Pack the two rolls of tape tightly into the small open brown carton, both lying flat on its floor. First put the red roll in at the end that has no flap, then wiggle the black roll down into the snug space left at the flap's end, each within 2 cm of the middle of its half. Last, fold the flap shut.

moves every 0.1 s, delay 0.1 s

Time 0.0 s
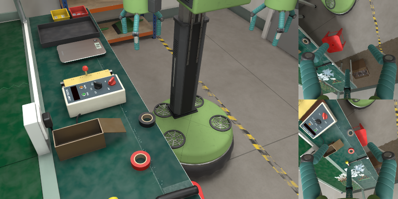C542 R492594420500600500592500539102e458531481 L589596427500600500592500539102e641557470

hold
R500502500 L500502500
R500506500e500506500 L500506500e500506500
R500513500e500513500 L500513500e500513500
R500521500e500521500 L500521500e500521500
R500527500e500526500 L500527500e501526500
R500533500e499529499 L500533500e501531500
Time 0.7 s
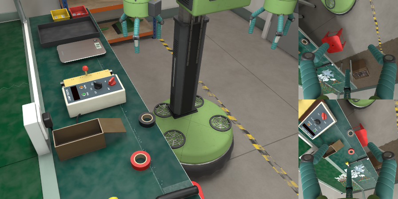C542 R492599420500600500592500539102e458536481 L589601427500600500592500539102e641563470

R500532500e499529499 L500532500e501530500
R500530500e499528499 L500530500e501529500
R500526500e500526500 L500526500e500525500
R500525500e500526500 L500526500e500526500
R500526500e500526500 L500526500e500526500
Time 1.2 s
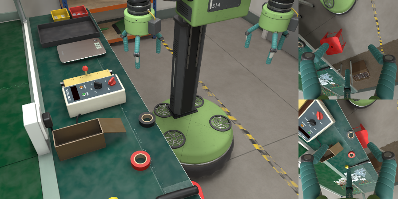C542 R492613420500600500592500539102e458548480 L589615427500600500592500539102e642575470

R500525500e500526500 L500525500e500526500
R500526500e500526500 L500525500e500526500
R500526500e500526500 L500526500e500526500
R500526500e500526500 L500526500e500526500
R500525500e500525500 L500525500e500525500
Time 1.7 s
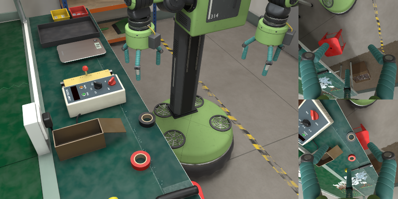C542 R492623420500600500592500539102e458559480 L589626427500600500592500539102e642586470

R500524500e501524500 L500524500e500524500
R500524500e500525500 L500524500e500524500
R500524500e500525500 L500525500e500525500
R500524500e500525500 L500524500e499524500
R500520500e501523501 L500520500e499523500
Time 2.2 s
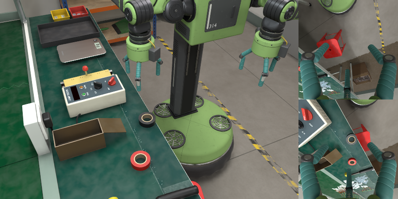C542 R492634420500600500592500539102e458569480 L589636427500600500592500539102e642596470

R500513500e502518501 L500513500e498516500
R500506500
hold
hold
hold
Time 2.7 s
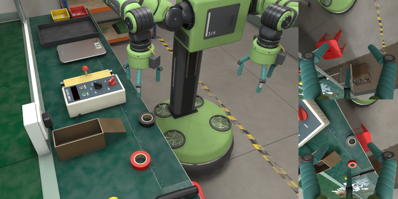C542 R492637420500600500592500539102e458574481 L589639427500600500592500539102e641600470

hold
R500504488500500500460
R500506474499500501460
R500510454499500502460
R500514441498500503460e521502452
R500516432498500503460e529501447
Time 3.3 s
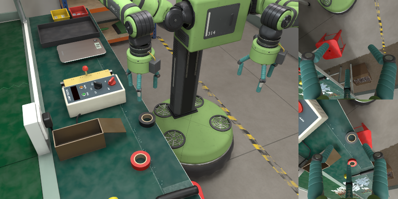C542 R492639411499600499592502539061e461575470 L589639427500600500592500539102e641600470

R500517429497500503460e535502446
R500517428497500503465e540506446
R500519430496500503500
R500528437496500503500
R500538448496500503500
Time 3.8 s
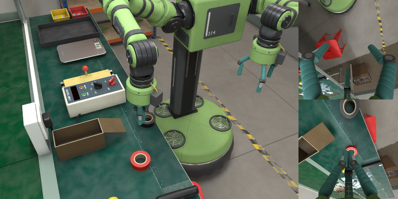C542 R492646382494600497592507538002e477578448 L589639427500600500592500539102e641600470

R500540466497499503500
R500535481497499502500
R500522493
hold
hold
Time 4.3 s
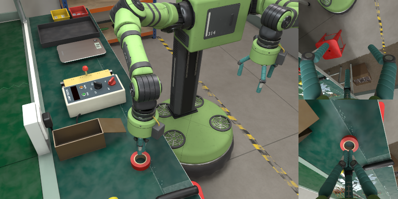C542 R491660370491599494592511539002e483584440 L589639427500600500592500539102e641600470

hold
hold
R500508499
R499516499
R499522499
R499523499
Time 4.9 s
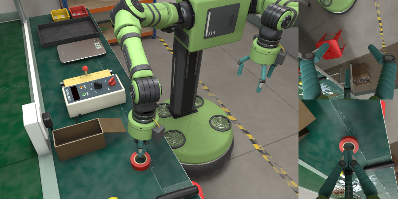C542 R491664370491599494592511539002e483586439 L589639427500600500592500539102e641600470

R500521500
R500519500500500500514
R500513500500500500512
hold
hold
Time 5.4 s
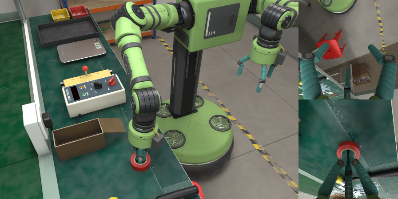C542 R491670370491599494592511539012e483589437 L589639428500600500592500539102e641600470

hold
hold
hold
R499490500500502500500
R499477500500505500500
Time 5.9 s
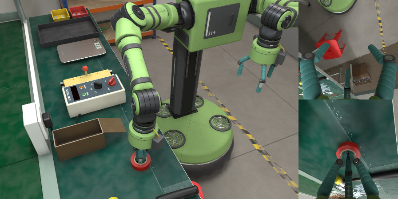C542 R491670370491599494592511538011e483589437 L589639427500600500592500539102e641600470

R496458501500510500500
R490447503500514501500e502477510
R476446506500518501500
R461454509500520500500
R446470511500521500500
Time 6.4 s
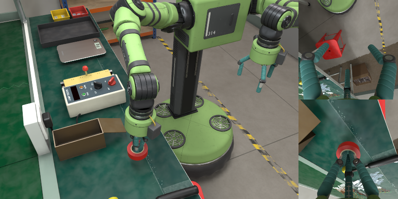C542 R487653371489599495597512522011e481581442 L589639427500600500592500539102e641600470

R437484513500519500500
R433495514501518500500
R433499514501517500500
R433500514501517500500
R433500514500517501500
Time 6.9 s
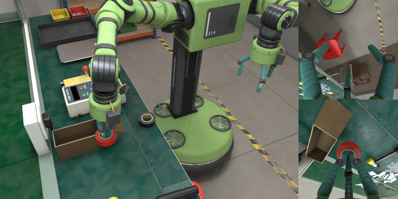C542 R461647377490599498599510495011e472585447 L589639427500600500592500539102e641600470

R435500514500516501500
R439501514500515501500
R453504511500512501500
R467507507500510501500
R483506503
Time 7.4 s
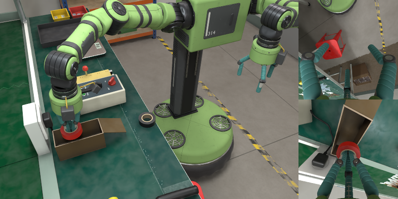C542 R435648383489599501596511473011e469592447 L589639427500600500592500539102e641600470

hold
hold
R500500500
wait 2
R501510500
R501521500
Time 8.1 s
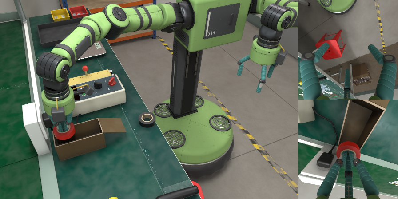C542 R433649383489599501595511471011e469593446 L589639427500600500592500539102e641600470

R500533500
R500539500
R500539500
R500536500
R500529500
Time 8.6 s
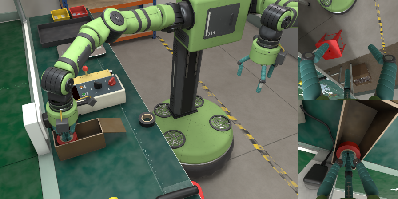C542 R433664383488599502595511471011e467598446 L589639427500600500592500539102e641600470

R500522500e501506497
R500513500
hold
hold
R500501500500500500493
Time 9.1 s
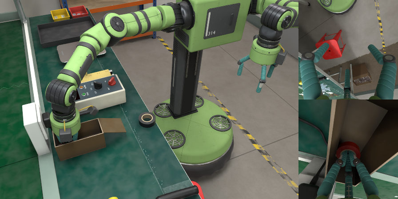C542 R433670383488599501595511471011e467600446 L589639427500600500592500539102e641600470

R500500500500500500493
R500500500500500500490
hold
hold
hold
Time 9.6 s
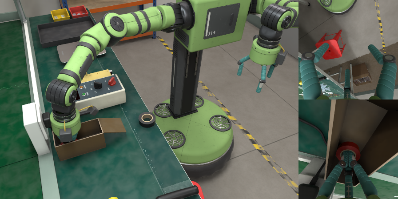C542 R433670383489599501595511471002e467600446 L589639427500600500592500539102e641600470

hold
hold
R500489500
R500477500
R500460499500500499500
R503450501
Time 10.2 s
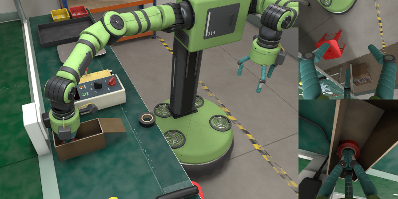C542 R433664383489599501595511471002e467598446 L589639427500600500592500539102e641600470

R512451506500500498500
R523459512500500498500
R535472518500500498500
R545485523500500498500e483474535
R552494527500500498500e485476535
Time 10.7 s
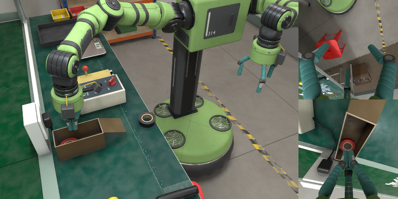C542 R445648389491600500595509471002e463587456 L589639427500600500592500539102e641600470

R557499529501500497500
R559500531
R560501531501500497500
R559500531500501497500e499483520
R560500530500501496500e502483517
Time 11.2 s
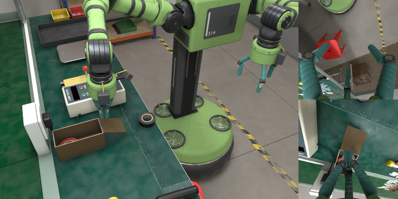C542 R467648400493600500595506471002e460579468 L589639427500600500592500539102e641600470

R560501530e504483513
R560503530500500496500e505485509
R556510528
R547521524500500496500
R535531518
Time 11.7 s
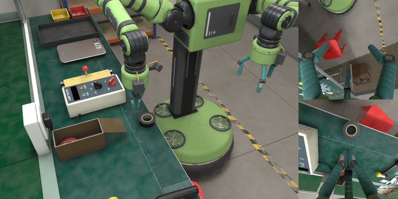C542 R491650412497600499595503470002e462573471 L589639427500600500592500539102e641600470

R521533510501500497500
R511526504
R504515501
hold
hold
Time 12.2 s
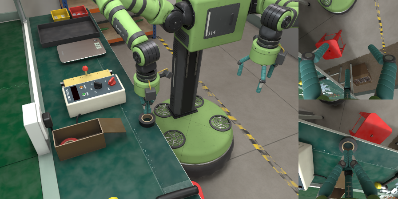C542 R496660414500600500595501470002e461576468 L589639427500600500592500539102e641600470

hold
R500508500
R500516500
R500523500
R499524500
R499522500
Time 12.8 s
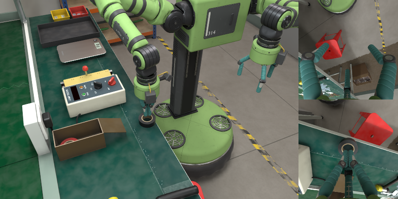C542 R496666414500600500596501470002e461578466 L589639427500600500592500539102e641600470

R500519501500500500514
R500512500499500499512
hold
hold
R500502500500500500500
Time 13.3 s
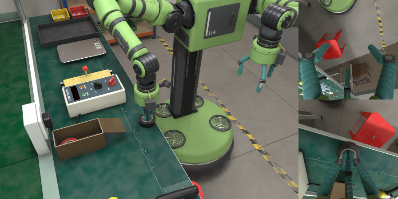C542 R496671414500600500596500470011e460581465 L589639427500600500592500539102e641600470

hold
hold
R500489500500501500500e503492504
R499475500500503500500
R496455498500506500500
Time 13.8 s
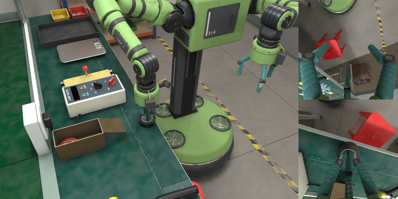C542 R496668414500600500595500469012e461579466 L589639427500600500592500539102e641600470

R490443495500508500500
R476445487500510500500
R461456478501511500500
R447473471501512500500
R439488467501511500500e497510492
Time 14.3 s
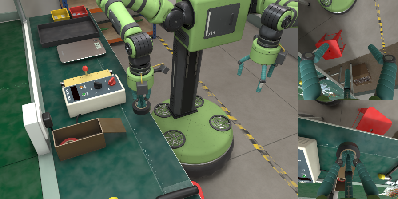C542 R485648408500600500590500456012e461574472 L589639427500600500592500539102e641600470

R436497466500510500500e498514486
R435500465500510501500
R437501466500510501500
R440501468500509501500
R452505475500507501500
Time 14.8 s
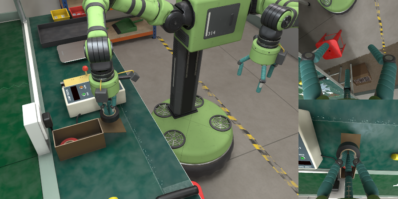C542 R461647396501600500583499445012e460582464 L589639427500600500592500539102e641600470

R465508482499506501500
R481508490
hold
hold
R500500500500500501500
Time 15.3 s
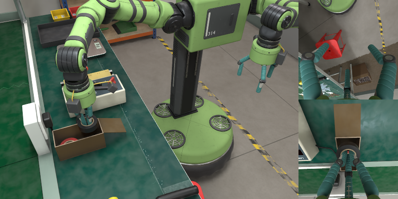C542 R450649390501600500580499439012e461586459 L589639427500600500592500539102e641600470

R500500500
hold
hold
R500510500
R500520500500499500500
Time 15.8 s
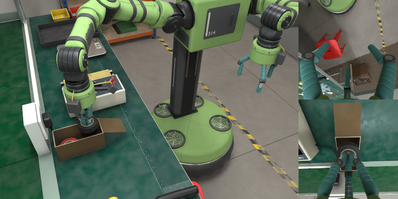C542 R450649390500600500580500439012e461586459 L589639427500600500592500539102e641600470

R500532500500496500500
R500535500500494500500e496512497
R500531500500501500500
R500524501500509500500
R500517500500505500500
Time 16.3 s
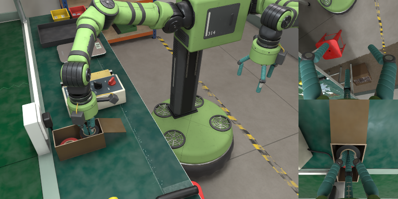C542 R450663390500600500578500438012e460591458 L589639427500600500592500539102e641600470

R500514500500495500500
R500513499500497500500
R500513500500505500500
R500513500500507500500
R500511500500501500500
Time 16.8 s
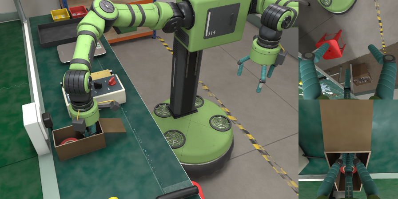C542 R450668390500600500578500437012e460593457 L589639427500600500592500539102e641600470

R500508500500496500500
hold
hold
R501501500499500500493
R500501500500500500493
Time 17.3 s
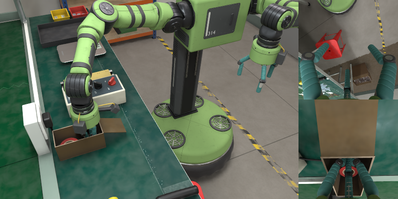C542 R450670390500600500580500439005e459594457 L589639427500600500592500539102e641600470

R500500500500500500494
R500500500500500500495
hold
hold
hold
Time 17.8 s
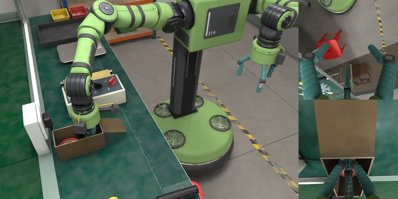C542 R450670390500600500580500439002e459594457 L589639427500600500592500539102e641600470

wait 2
R500488500
R500475500499500500500e502487504
R500458499494499499500e499477515
R501449500488499498500e493473529
R503453506484498497500e487474541
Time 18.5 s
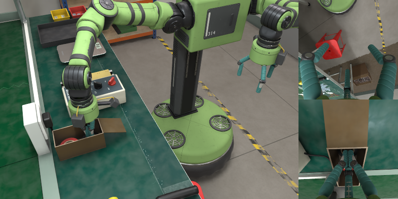C542 R450657389501600491580494440002e459589461 L589639427500600500592500539102e641600470

R505464513483498497500
R508478522484498497500
R513489533482498496500
R517498544480498496500
R521508549479498495500
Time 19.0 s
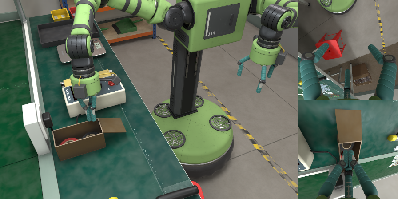C542 R455649401505593465581476447002e454579485 L589639427500600500592500539102e641600470

R523516545478498495500
R525526532479498495500
R524531519480498495500e501499527
R521531508484498496500
R516525502488498497500
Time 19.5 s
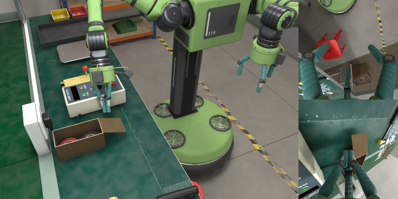C542 R463659412511580442581458458002e454576504 L589639427500600500592500539102e641600470

R509515500
hold
hold
hold
R501501499
R502508493
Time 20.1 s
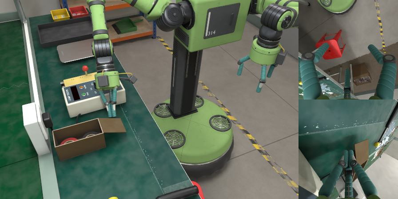C542 R466663412513577437580455461002e454575502 L589639427500600500592500539102e641600470

R503515487
R503517484
R503512486
R504500492
R504489498
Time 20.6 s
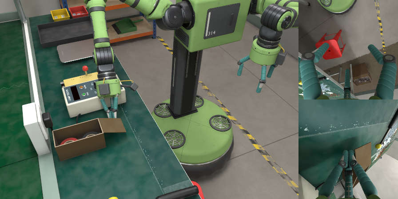C542 R467668407513577438580455461002e456573491 L589639427500600500592500539102e641600470

R504480501499500500500
R503478502
R501477501
R499477500
R495477499
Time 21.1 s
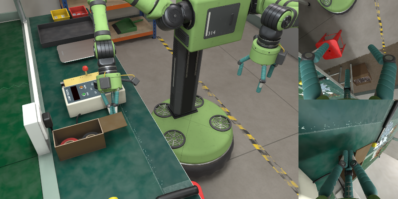C542 R468659407513577437580455462002e455574499 L589639427500600500592500539102e641600470

R492477498
R488477496
R484476494
R481478492
R478482491
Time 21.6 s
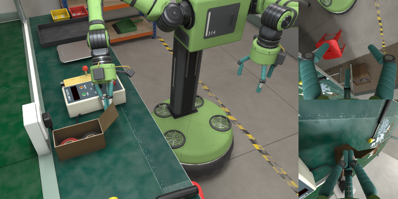C542 R463649406513577437580455462002e452579506 L589639427500600500592500539102e641600470

R475489489502500500500
R473496488505500501500
R474504486507500502500
R477510484509501502500
R482515485509501502500
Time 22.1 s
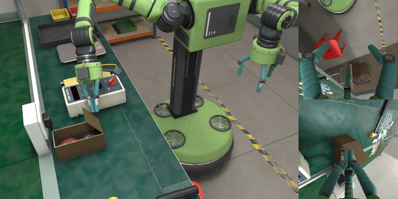C542 R452648401513581443581458459002e449584501 L589639427500600500592500539102e641600470

R486516486508501502500
R489517490506500502500
R491515492505500502500
R494511496
R497506498502500501500
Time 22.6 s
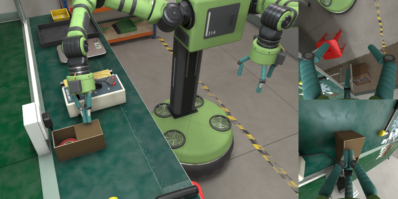C542 R448653396511586450582464455002e448588492 L589639427500600500592500539102e641600470

R498505500
hold
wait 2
R500494501
R501483503500500500540
R506467508500500500540
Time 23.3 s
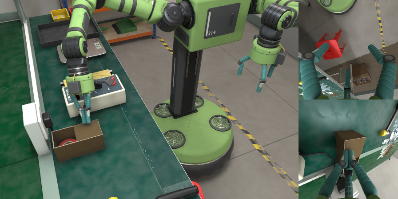C542 R447652396510587451582465455005e449587492 L589639427500600500592500539102e641600470

R511456516500500500540e508479520
R517452523500500500540
R518456526500500500540
R516465523500500500540
R512475517500500500524
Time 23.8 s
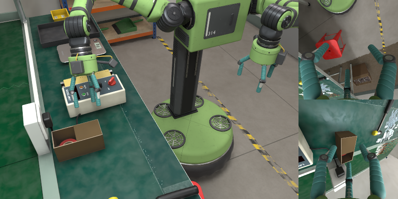C542 R453635404510586451582465455091e452579502 L589639427500600500592500539102e641600470

R507486510
R504494504
hold
hold
hold
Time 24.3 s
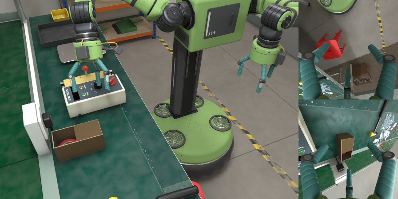C542 R455631407510587451582465454102e453577505 L589639427500600500592500539102e641600470

hold
hold
hold
hold
hold
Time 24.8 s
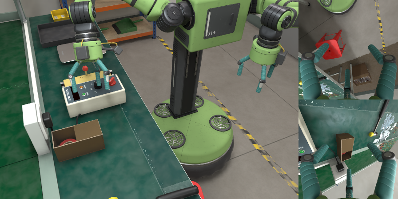C542 R455631407510587451582465454102e453577505 L589639427500600500592500539102e641600470

hold
hold
hold
hold
hold
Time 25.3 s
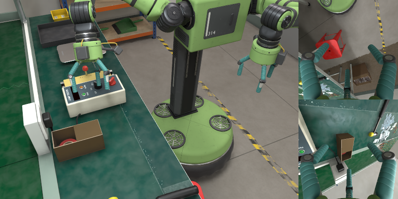C542 R455631407510587451582465454102e453577505 L589639427500600500592500539102e641600470

done
